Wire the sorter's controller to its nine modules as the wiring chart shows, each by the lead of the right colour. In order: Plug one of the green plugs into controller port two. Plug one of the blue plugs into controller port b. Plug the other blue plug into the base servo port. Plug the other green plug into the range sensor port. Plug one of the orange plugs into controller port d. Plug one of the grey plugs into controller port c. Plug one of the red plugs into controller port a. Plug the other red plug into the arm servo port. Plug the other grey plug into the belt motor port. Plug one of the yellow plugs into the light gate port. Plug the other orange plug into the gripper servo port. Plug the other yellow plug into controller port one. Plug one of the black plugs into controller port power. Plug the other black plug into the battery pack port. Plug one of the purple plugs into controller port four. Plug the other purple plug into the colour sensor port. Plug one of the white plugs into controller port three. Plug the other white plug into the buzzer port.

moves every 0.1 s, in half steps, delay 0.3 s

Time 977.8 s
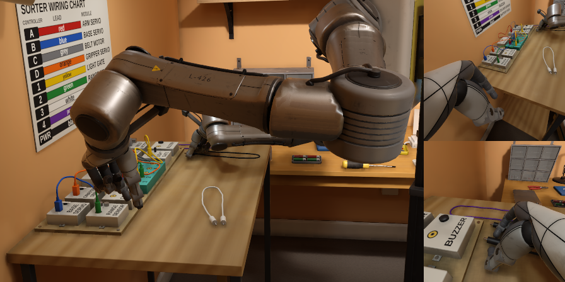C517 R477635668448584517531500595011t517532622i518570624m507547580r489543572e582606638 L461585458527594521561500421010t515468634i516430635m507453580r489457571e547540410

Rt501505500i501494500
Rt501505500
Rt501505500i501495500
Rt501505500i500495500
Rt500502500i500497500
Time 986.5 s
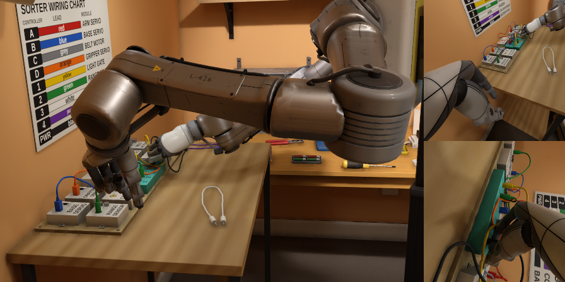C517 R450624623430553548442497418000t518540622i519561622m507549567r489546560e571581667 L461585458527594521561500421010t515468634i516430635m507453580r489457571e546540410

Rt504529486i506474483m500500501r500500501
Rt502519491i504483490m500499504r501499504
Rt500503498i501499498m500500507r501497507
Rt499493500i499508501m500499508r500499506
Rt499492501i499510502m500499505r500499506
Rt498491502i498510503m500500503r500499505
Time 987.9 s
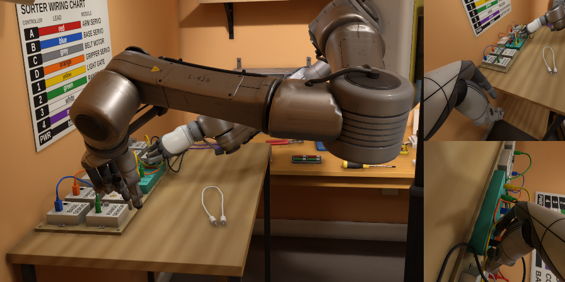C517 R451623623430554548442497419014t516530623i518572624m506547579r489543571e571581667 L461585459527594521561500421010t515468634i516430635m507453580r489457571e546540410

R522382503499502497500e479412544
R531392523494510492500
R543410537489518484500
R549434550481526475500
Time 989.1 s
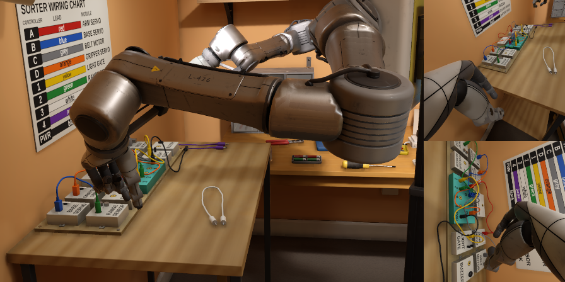C517 R476583641471586542415497448010t517532622i518569623m507547580r489544571e576544691 L461585458527594521561500421010t515468634i516430635m507453580r489457571e547540410

R557484569458536486500
R557484571458538488500
R559486570459538491500
R559486570458536495500
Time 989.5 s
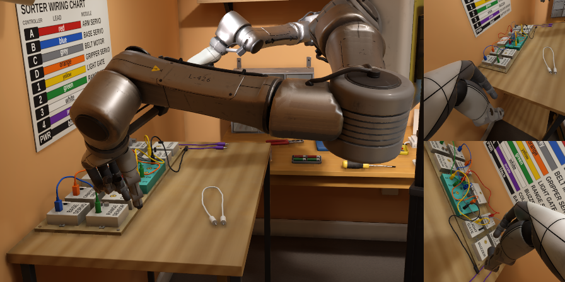C517 R488580654492597521404498472010t517532622i518569623m507547580r489544571e588539698 L461585458527594521561500421010t515468634i516430635m507453580r489457571e547540410

R559486570459534497500e594476514
R558488567460534500500e592472509
R552490559466532501500
R543492548472526503500
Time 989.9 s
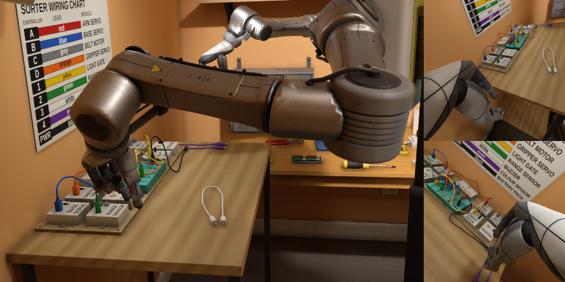C517 R500577667499600492400499499010t517532622i518569623m507547580r489544571e607535702 L461585458527594521561500421010t515468634i516430635m507453580r489457571e546540410

R532494536478518503500
R519498519487510500500
R508500507
R502498501500500500500
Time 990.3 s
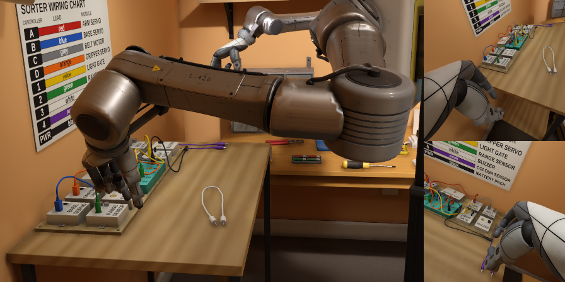C517 R508575676494596471402499518010t517532622i518569623m507547580r489544571e624530703 L461585458527594521561500421010t515468634i516430635m507453580r489457571e546540410

hold
hold
hold
hold
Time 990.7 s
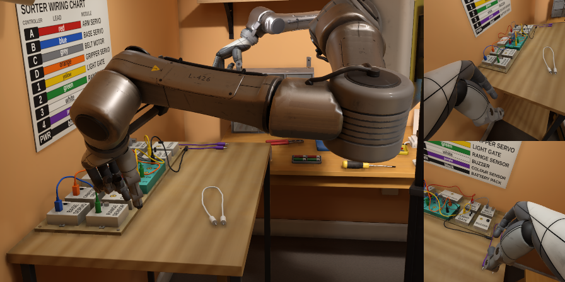C517 R510575679493594466402500522010t517532622i518569623m507547580r489544571e627529703 L461585459527594521561500421010t515468634i516430635m507453580r489457571e546540410

B502496500
B506485500
B511471500
B516459500
B520449500
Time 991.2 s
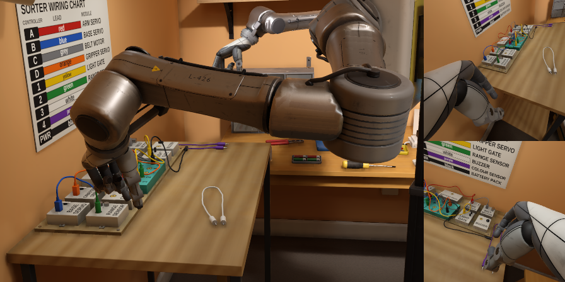C517 R510575679493594467402500522010t517532622i518569623m507547580r489544571e628529704 L461585459527594521561500421010t515468634i516430635m507453580r489457571e546540411

R504502506 B523444500
B523442500
B522444500
B520449500
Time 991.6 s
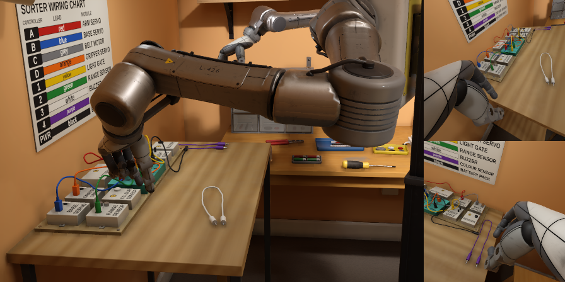C517 R514575699493594466402500522010t517532622i518569623m507547580r489544571e631529720 L465585479527594521561500421010t515468634i516430635m507453580r489457571e550540427

B517458500
B512471500
B506485500
hold
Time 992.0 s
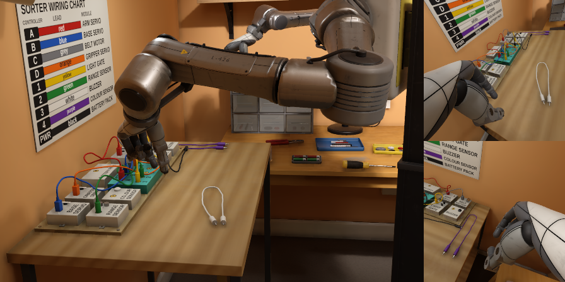C517 R519575722493594466402500522010t517532622i518569623m507547580r489544571e635529744 L469585502527594521561500421010t515468634i516430635m507453580r489457571e554540451

hold
hold
hold
hold
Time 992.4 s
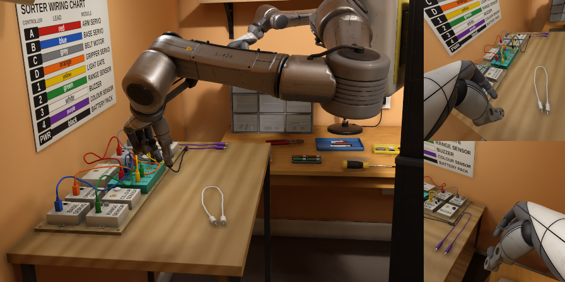C517 R520575729493594466402500522010t517532622i518569623m507547580r489544571e637529752 L471585508527594521561500421010t515468634i516430635m507453580r489457571e556540460

hold
hold
hold
L501500528499498502500
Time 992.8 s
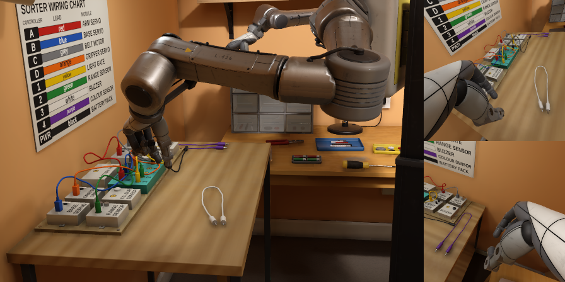C517 R520575728493594466402500522010t517532622i518569623m507547580r489544571e637529752 L470585508527594521561500421010t515468634i516430635m507453580r489457571e555540459

L500500563497496503500
L501500595496496505500
L499502611496494505500
L499502620496492505500e461478504
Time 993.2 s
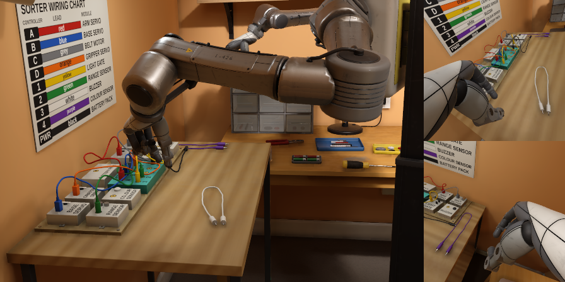C517 R520575727493594466402500522010t517532622i518569623m507547580r489544571e637529752 L470585509526594521562500421010t515468634i516430635m507453580r489457571e555540459

L500502622498492508500
L500502624498492508500
L500502624498492508500
L500502624498492508500
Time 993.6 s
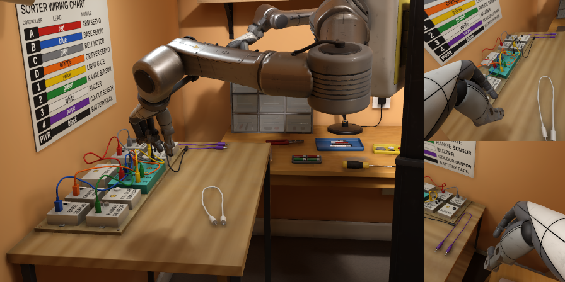C517 R520575728493594466402500522010t517532622i518569623m507547580r489544571e637529752 L469586534523596518565499424010t515468634i516430635m507453580r489457571e550537460

L500502624498494508500
L500502624498494508500e404504544
L500502622498492506500e404542555
L500502622498492506500e404576568
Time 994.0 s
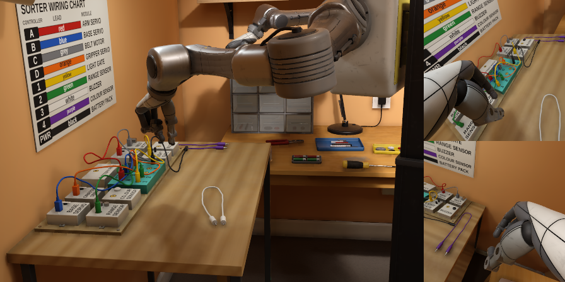C517 R520575728493594466402500522010t517532622i518569623m507547580r489544571e637529752 L468587559518597516569499427010t515468634i516430635m507453580r489457571e535531464

L498502623498492508500e406600583
L497502625498492508500e408612602
L499502626498492506500
L499502626496494505500
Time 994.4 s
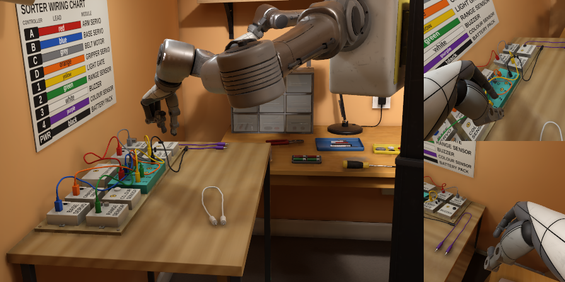C517 R520575728493594467402500522010t517532622i518569623m507547580r489544571e637529752 L468589584514598513572499431010t515468634i516430635m507453580r489457571e515537475

L500502624496494507500
L500502622496494507500
L500502622496492505500
L498502621496492505500
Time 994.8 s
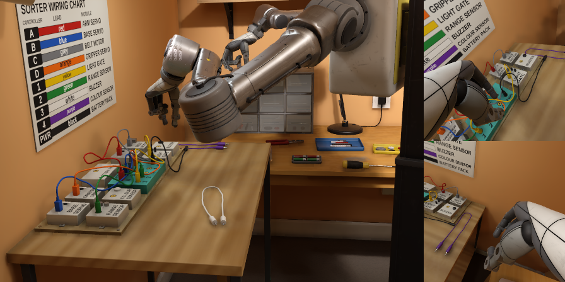C517 R520575728493594467402500522010t517532622i518569623m507547580r489544571e637529752 L467590609510599511576499435010t515468634i516430635m507453580r489457571e497557497

L498504621496494507500
L499510620494494506500
L500520618494494504500
L498540609496494505500
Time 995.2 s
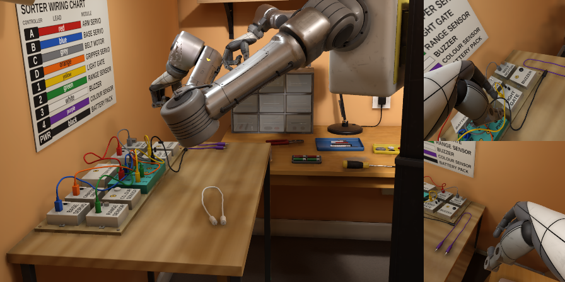C517 R520575728493594466402500522010t517532622i518569623m507547580r489544571e637529752 L466591635506600507579500439010t515468634i516430635m507453580r489457571e486568527

L497558598496494505500
L499572580496492505500
L499576561498494506500e520524561
L499570542499496504500
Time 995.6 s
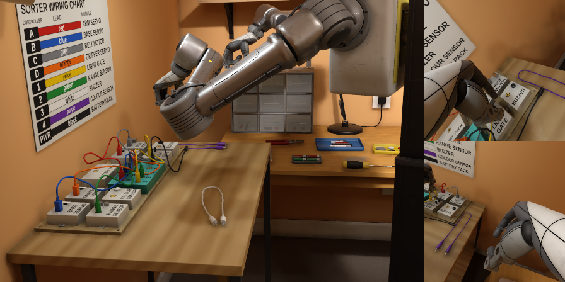C517 R520575728493594466402500522010t517532622i518569623m507547580r489544571e637529752 L465597659503600503581499442010t515468634i516430635m507453580r489457571e482572554

L498556527499496502500
L499534510
hold
L499500496
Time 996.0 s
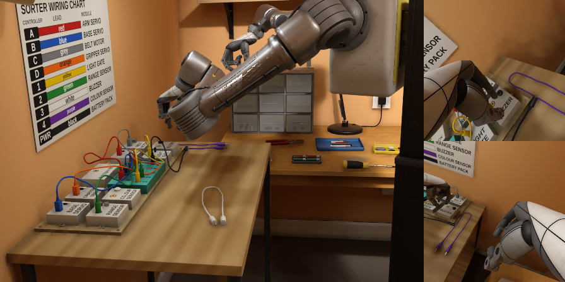C517 R520575728493594466402500522010t517532622i518569623m507547580r489544571e637529752 L465611671500600500584499445010t515468634i516430635m507453580r489457571e486576568

hold
hold
hold
L499500496
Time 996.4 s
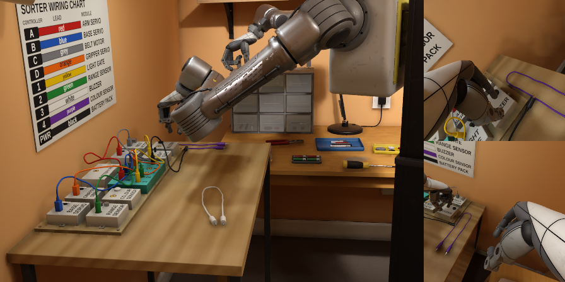C517 R520575728493594466402500522010t517532622i518569623m507547580r489544571e637529752 L465614672500600500584500446010t515468634i516430635m507453580r489457571e488578570

L498500493
L498500493
hold
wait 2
L517508520500492500500t500501500
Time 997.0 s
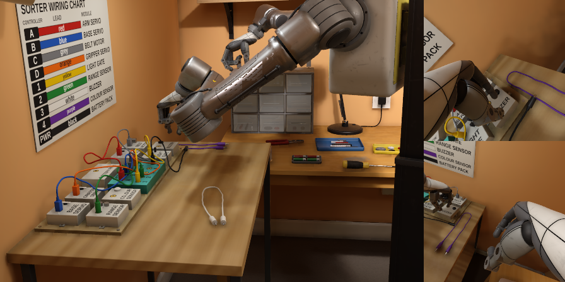C517 R520575728493594466402500522010t517532622i518569623m507547580r489544571e637529752 L464614672500600500584500446010t515468634i516430635m507453580r489457571e488578569

L532522544499484502500
L542536560499480502500
L540546557499480502500
L527554538502486501500e531516548
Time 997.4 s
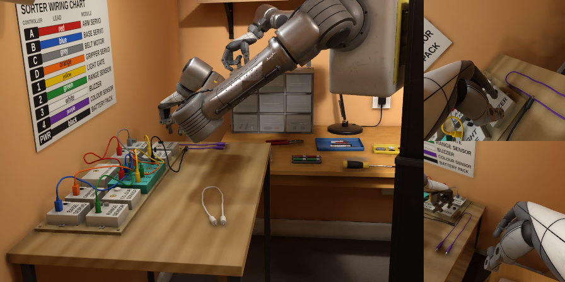C517 R520575728493594466402500522010t517532622i518569623m507547580r489544571e637529752 L466615674500600500586500449011t515468634i516430635m507453580r489457571e488579571

L514556515
L503546499
L501530496
L501512498
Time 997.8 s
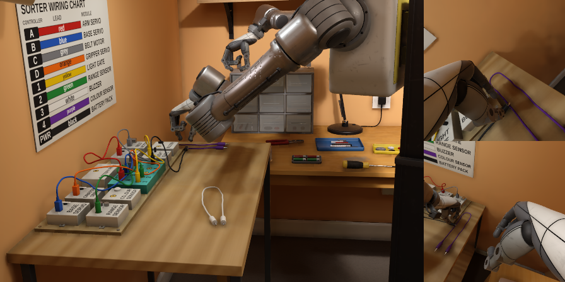C517 R520575728493594466402500522010t517532622i518569623m507547580r489544571e637529752 L473625685500600500591500459011t515469634i516430635m507453580r489457571e496583584

hold
hold
hold
Lt500498500i500501500
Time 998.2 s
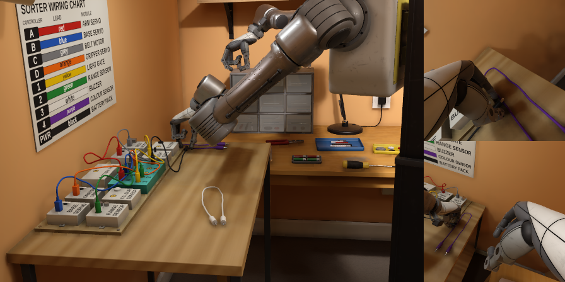C517 R520575728493594466402500522010t517532622i518569623m507547580r489544571e637529752 L473631685500600500591500459011t515469634i516430635m507453580r489457571e498586584

Lt501495500i500504500
Lt501495500
Li501504500
Lt501491497i502509497m500500499r500500499
Lt500499500i500501500m500501500r499500500
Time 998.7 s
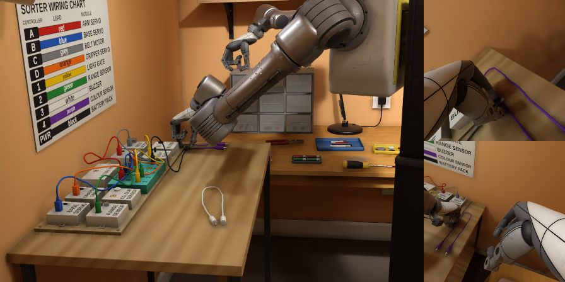C517 R520575728493594466402500522010t517532622i518569623m507547580r489544571e637529752 L473631685500600500591500459007t516466634i516432635m507453580r489457571e498586584

L503498497500502500500t500497499i500502499
L518500491500508500500t500496499i500503499m500500498r500500499
L533500483500516500500t500495499m500500497r500500497
L544498474500522500500t500496499m500500497
